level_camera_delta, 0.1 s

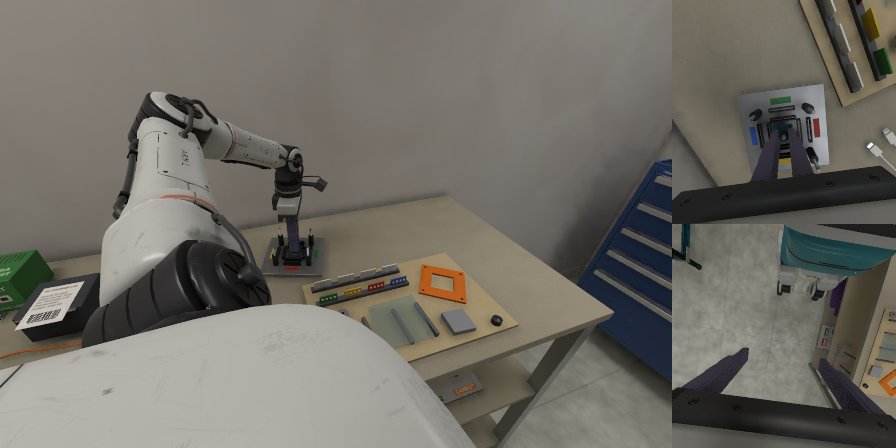R 319 187 -83, 0 100 0, -34 0 94, 128. L -120 495 655, 0 100 0, 0 0 -100, 17. Base. Head 70 33. Camera 1393, 0 54 84, 100 0 0

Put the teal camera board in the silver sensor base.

L499505499500501500483 B500500500 E500500
